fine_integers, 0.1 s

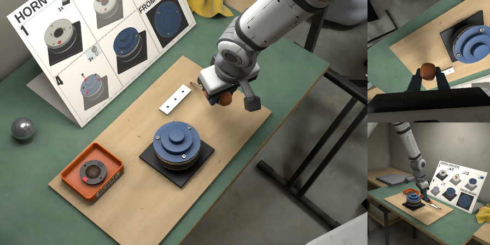R 530 136 122, 21 0 -98, -2 100 0, 30. Camera 0 494 1014, 48 -24 -84, -45 -89 1
52964,13626,12212,-303,29267,23,2966

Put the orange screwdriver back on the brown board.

50696,13623,8383,-291,30287,7,0
